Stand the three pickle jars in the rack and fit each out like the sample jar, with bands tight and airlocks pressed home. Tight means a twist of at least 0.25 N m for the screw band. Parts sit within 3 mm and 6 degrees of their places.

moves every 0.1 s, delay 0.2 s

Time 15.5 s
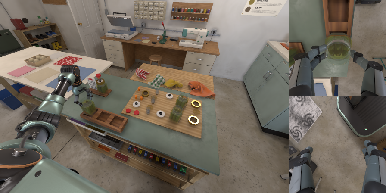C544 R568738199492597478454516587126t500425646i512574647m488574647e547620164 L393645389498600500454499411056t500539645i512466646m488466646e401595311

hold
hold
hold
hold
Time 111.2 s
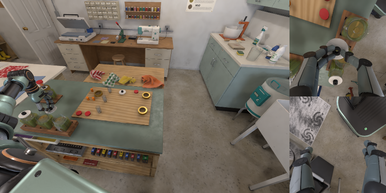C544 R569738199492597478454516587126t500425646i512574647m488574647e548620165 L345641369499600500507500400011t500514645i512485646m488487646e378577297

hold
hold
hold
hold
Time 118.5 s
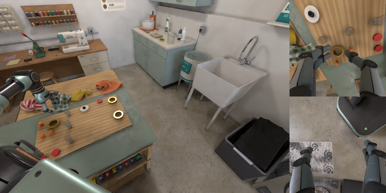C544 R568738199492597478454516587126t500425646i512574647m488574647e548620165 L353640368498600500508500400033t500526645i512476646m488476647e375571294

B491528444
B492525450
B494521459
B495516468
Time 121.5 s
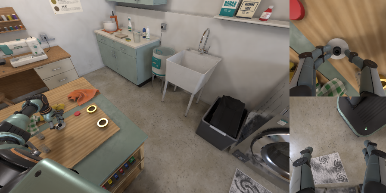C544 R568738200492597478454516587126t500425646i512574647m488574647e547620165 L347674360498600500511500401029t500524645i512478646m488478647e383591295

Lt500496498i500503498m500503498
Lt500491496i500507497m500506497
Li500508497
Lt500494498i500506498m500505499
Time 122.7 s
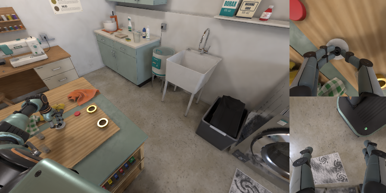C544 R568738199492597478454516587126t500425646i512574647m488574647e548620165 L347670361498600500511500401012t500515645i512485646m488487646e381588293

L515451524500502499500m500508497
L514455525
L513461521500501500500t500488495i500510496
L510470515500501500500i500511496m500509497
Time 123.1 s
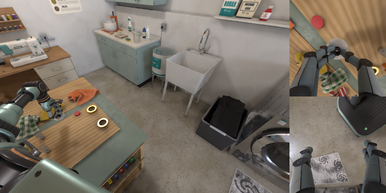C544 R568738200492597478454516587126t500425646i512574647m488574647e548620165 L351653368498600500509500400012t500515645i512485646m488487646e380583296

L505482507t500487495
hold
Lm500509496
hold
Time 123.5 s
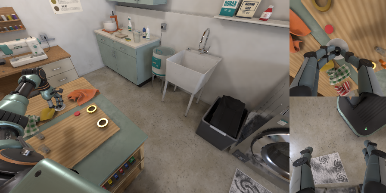C544 R568738199492597478454516587126t500425646i512574647m488574647e547620165 L355641375498600500508500400012t500515645i512485646m488487646e384582302

hold
B501497505
B503491514
B506484524
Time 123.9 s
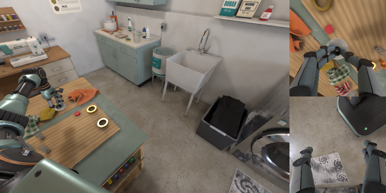C544 R568738199492597478454516587126t500425646i512574647m488574647e548620165 L355641375498600500508500400011t500515645i512485646m488488646e384582302

B509478533
B511472543
B513467551
B515462560
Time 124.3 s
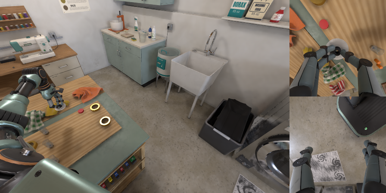C544 R569738199492597478454516587126t500425646i512574647m488574647e551620166 L356641375498600500508500400011t500515645i512485646m488488646e385582300

B518458566
B519454571
B521451577
B522449581
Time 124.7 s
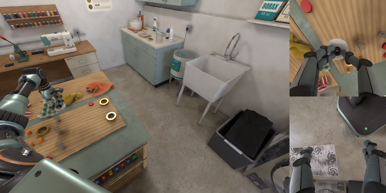C544 R569738200492597478454516587126t500425646i512574647m488574647e552620166 L356641375498600500508500400011t500515645i512485646m488488646e385582299

B523449581
B523448583
B522449581
B522449581
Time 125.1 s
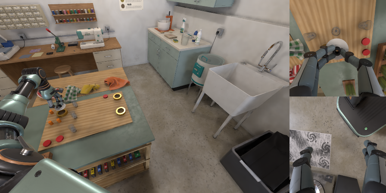C544 R568738200492597478454516587126t500425646i512574647m488574647e552620167 L355640375498600500508500400011t500515645i512485646m488488646e384582299

B522450579
B520453574
B518458566
B516462561
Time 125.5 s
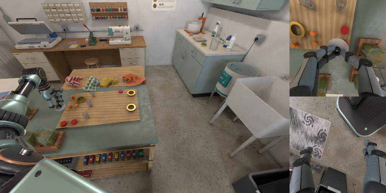C544 R568738200492597478454516587126t500425646i512574647m488574647e551620166 L355641375498600500508500400011t500515645i512485646m488487646e384582300

B514466554
B511471546
B509477536
B506484525
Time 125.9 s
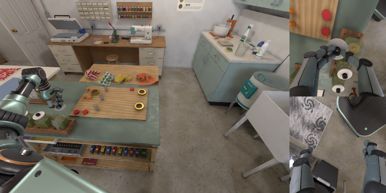C544 R568738199492597478454516587126t500425646i512574647m488574647e550620165 L355641375498600500508500400011t500515645i512485646m488487646e384582300

B504489516
hold
hold
hold
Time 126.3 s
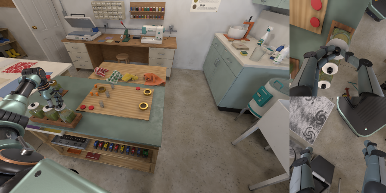C544 R568738200492597478454516587126t500425646i512574647m488574647e547620165 L355640375498600500508500400011t500515645i512485646m488487646e383582302

hold
hold
hold
L508499497500499500500
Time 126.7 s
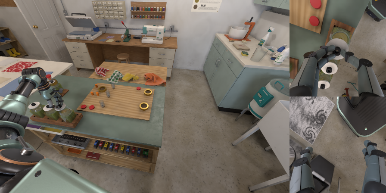C544 R568738199492597478454516587126t500425646i512574647m488574647e548620165 L355641375498600500508500400011t500515645i512485646m488487646e384582302

L513501495500498500500
L512504495
L506505496
L503504498
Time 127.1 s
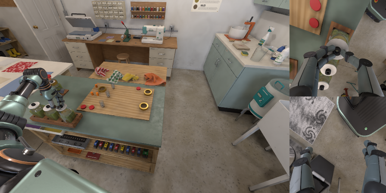C544 R568738199492597478454516587126t500425646i512574647m488574647e547620165 L359642374498600499509500400011t500515645i512485646m488487646e382582299

hold
hold
hold
hold
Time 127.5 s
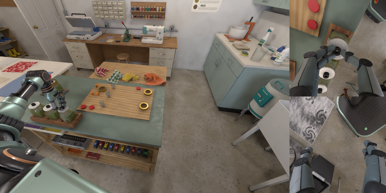C544 R568738199492597478454516587126t500425646i512574647m488574647e548620165 L360643374498600500509500400011t500515645i512485646m488487646e382582299

hold
L500498499
hold
L500498499
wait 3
L500500499
hold
L501501499
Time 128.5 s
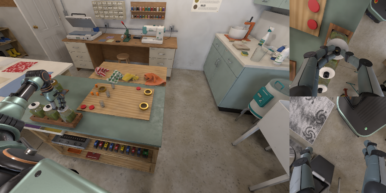C544 R568738199492597478454516587126t500425646i512574647m488574647e548620165 L359643374498600500509500400011t500515645i512485646m488487646e382582299

L501502499
L501502499
L501502499
L500501498
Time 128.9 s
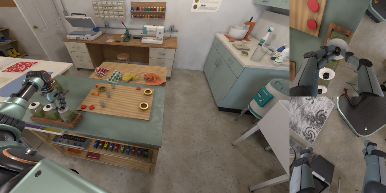C544 R568738199492597478454516587126t500425646i512574647m488574647e548620165 L359645374498600499509500400011t500515645i512485646m488487646e382583299

L500501498
L501501499
hold
hold
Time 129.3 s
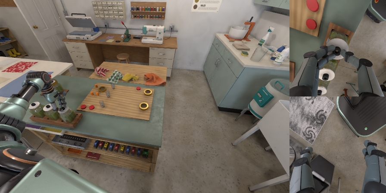C544 R568738199492597478454516587126t500425646i512574647m488574647e548620165 L359646374498600499509500400011t500515645i512485646m488487646e382583299

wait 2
Lt500490496i500509496m500507497
Lt500496499i500504499m500503499
Lt500501500i500499500m500499500
Lt500502500i500498500m500498500
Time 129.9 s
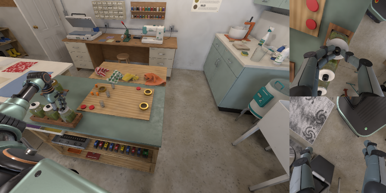C544 R568738199492597478454516587126t500425646i512574647m488574647e548620165 L359646374498600500509500400012t500515645i512485646m488487646e382583299

Lt500503500i500497500m500497500
Lt500504500i500496500m500496500
Lt500512500i500488500m500487500
Lt500523500i500477500m500480501
Lt500532498i500468498m500475500
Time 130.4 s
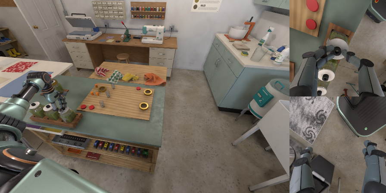C544 R568738199492597478454516587126t500425646i512574647m488574647e548620165 L359646374498600500509500400021t500520645i512481646m488483646e382583299

Lt500524499i500464496m500476500
Lt500512500i500480498
Lt500503501i500497501
Li500506502
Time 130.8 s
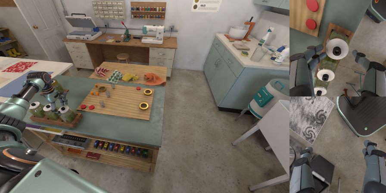C544 R568738199492597478454516587126t500425646i512574647m488574647e548620165 L359646374498600500509500400083t500551645i512446645m488455647e382583299

Li500506502
L501497499
L501487499500502501500
L501476499500506501500
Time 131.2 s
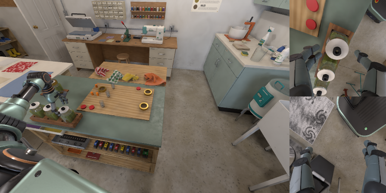C544 R568738199492597478454516587126t500425646i512574647m488574647e548620165 L359646374498600500509500400085t500552645i512448646m488450646e382583299

L503479499500515500500
L506493499500522500500
L506500500500523500500
L505501500500517500500
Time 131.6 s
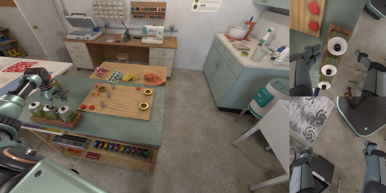C544 R568738199492597478454516587126t500425646i512574647m488574647e548620165 L360639374498600500494500400085t500552645i512449647m488450646e380580299

L503500500500510500500
hold
hold
hold
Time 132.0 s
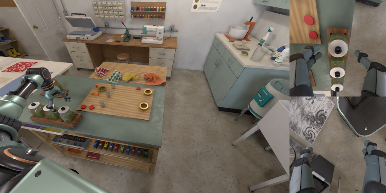C544 R568738199492597478454516587126t500425646i512574647m488574647e548620165 L361640375497600500473500404085t500552645i512449647m488450646e381581299

B500502498
B498509492
B497520481
B495531470
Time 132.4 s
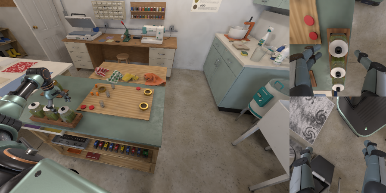C544 R567738200492597478454516587126t500425646i512574647m488574647e546620165 L360639375497600500473500404085t500552645i512449647m488450646e380581299

B494541461
B493549453
B493556445
B493562439
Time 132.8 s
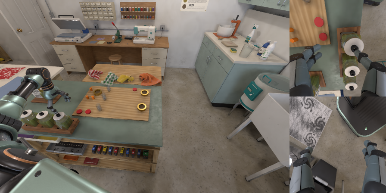C544 R568738200492597478454516587126t500425646i512574647m488574647e547620165 L361640376497600500473500404085t500552645i512449647m488450646e380581299

L501499500 B493567435
B493568434
B493568433
B492565436
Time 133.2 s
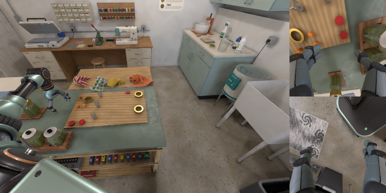C544 R568738200492597478454516587126t500425646i512574647m488574647e547620165 L361640375497600500473500404085t500552645i512449647m488450646e380581299

B492563438
B493556445
B494548452
B495540461
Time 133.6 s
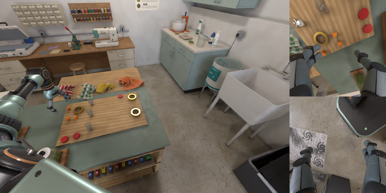C544 R569738199492597478454516587126t500425646i512574647m488574647e549620165 L361640375498600500473500404085t500552645i512449647m488450646e382581299

B496531470
B497521479
B498509490
hold
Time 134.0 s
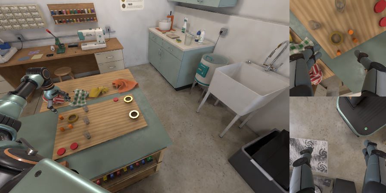C544 R569738199492597478454516587126t500425646i512574647m488574647e549620164 L362640375498600500473500404085t500552645i512449647m488450646e382580298

hold
hold
hold
hold
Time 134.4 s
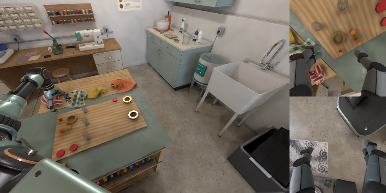C544 R568738200492597478454516587126t500425646i512574647m488574647e547620165 L361639375497600500473500404085t500552645i512449647m488450646e380580299

hold
hold
hold
L501516499
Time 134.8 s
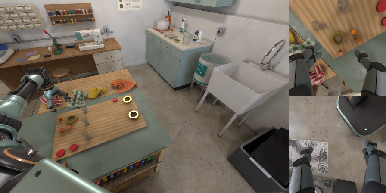C544 R568738199492597478454516587126t500425646i512574647m488574647e548620165 L361640375498600500473500404085t500552645i512449647m488450646e381581298

L501536499
L501551498
L500554498
L501551499
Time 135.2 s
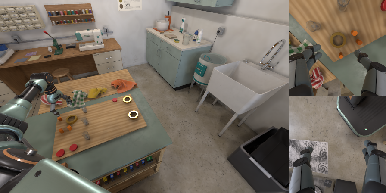C544 R568738200492597478454516587126t500425646i512574647m488574647e547620165 L361650375498600500473500404085t500552645i512449647m488450646e383585300

L501544499
L502534499
L502522499
L501511499500501500500
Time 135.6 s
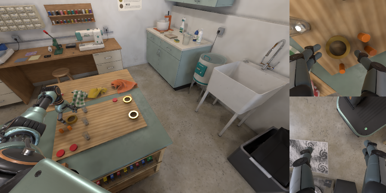C544 R568738199492597478454516587126t500425646i512574647m488574647e547620165 L361672375498600500473499404085t500552645i512449647m488450646e393595304

hold
hold
L501498499
Lt500497500i500504500m500505500
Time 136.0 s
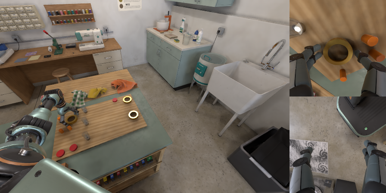C544 R568738199492597478454516587126t500425646i512574647m488574647e547620165 L361676375498600500472499404085t500552645i512449647m488450646e395596306

Lt500489500i500512500m500512500
Lt500489500i500512500m500512500
Lt500491500i500510500m500505500
Lt500506500m500500501
Lt500499500m500506500
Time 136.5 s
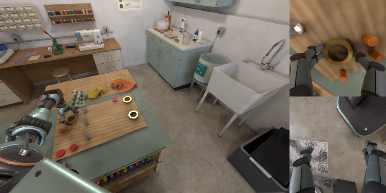C544 R568738199492597478454516587126t500425646i512574647m488574647e547620165 L361676375498600500473499404068t500544646i512459647m488458646e395596306

Lt500483498i500513498m500516498
Lt500468494i500521496m500525495
Lt500466492i500523495m500525494
Lt500464491i500527494m500530493
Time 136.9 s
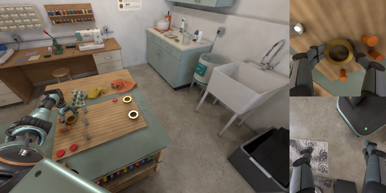C544 R568738199492597478454516587126t500425646i512574647m488574647e547620165 L361675375498600500473499404066t500545646i512462647m488461647e395596306

hold
Lt500467492i500526494m500529493
Li500525495m500528494
L501496499501499500500t500469493i500524495m500527494
L502485500501497500500
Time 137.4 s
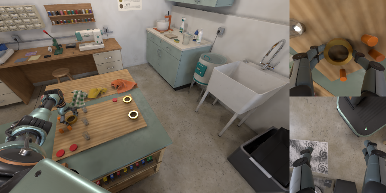C544 R568738199492597478454516587126t500425646i512574647m488574647e547620165 L361676375498600500473499404064t500543645i512463646m488461647e395596306

L503473501500493500500
L508467501500484500500
L513468501500476500500
L520469498500468500500
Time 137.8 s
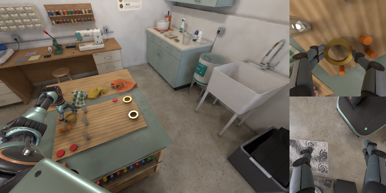C544 R568738199492597478454516587126t500425646i512574647m488574647e548620165 L363667375498600500484500401064t500544645i512463646m488461647e390594302

L526471495500464500500
L532474490500462500500
L536477487500461499500
L538480486500462499500
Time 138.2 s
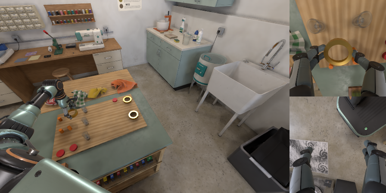C544 R568738199492597478454516587126t500425646i512574647m488574647e548620165 L374655372497600499534501406064t500543645i512463646m488461647e383589296

L540481487500461499500
L541482487500460499500
L541482486500459499500
L540482485500459499500
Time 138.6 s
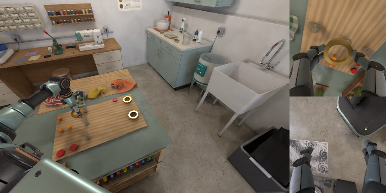C544 R568738200492597478454516587126t500425646i512574647m488574647e548620165 L393647365498600498579501438064t500543645i512463646m488461647e377582292

L539482484500459500500
L539485481500460500500
L539489478500461499500
L534492480500465499500
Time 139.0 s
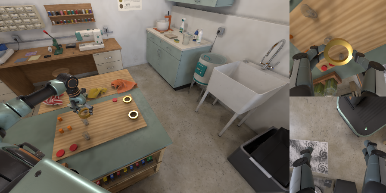C544 R568738200492597478454516587126t500425646i512574647m488574647e547620165 L409641360499600498599501485064t500543645i512463646m488461647e375577292

L528494483500471499500
L521495488500478500500
L514496491499485500500
L508498495500492499500
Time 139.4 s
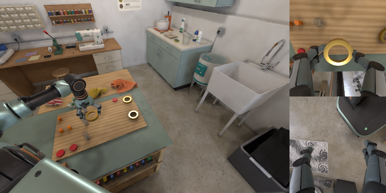C544 R568738200492597478454516587126t500425646i512574647m488574647e547620165 L424638353500600498595500532064t500543645i512463646m488461647e375576291

hold
L500499499500500500500
hold
hold
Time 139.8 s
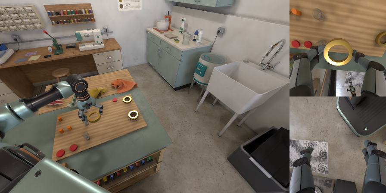C544 R568738199492597478454516587126t500425646i512574647m488574647e547620165 L427638352501600498591500541064t500543645i512463646m488461647e375577291

hold
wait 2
L501500499
hold
hold
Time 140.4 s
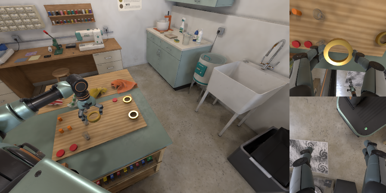C544 R568738200492597478454516587126t500425646i512574647m488574647e547620165 L427638352501600498591500541064t500543645i512463646m488461647e375578291

hold
B498501503
B492504513
B483509528
B473513543
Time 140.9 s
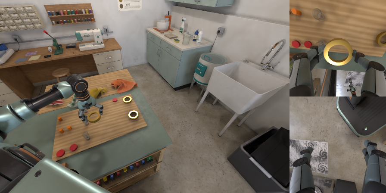C544 R568738199492597478454516587126t500425646i512574647m488574647e547620164 L427638352501600498591500541064t500543645i512463646m488461647e374579289

B464516555
B459519563
B454521571
B452521575
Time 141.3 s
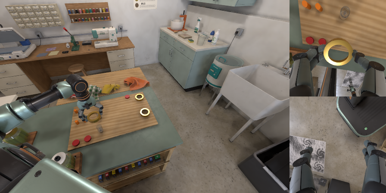C544 R568738199492597478454516587126t500425646i512574647m488574647e546620163 L427638351501600498591500541064t500543645i512463646m488461647e371577286

B452521576
B456520570
B460518564
B464515556
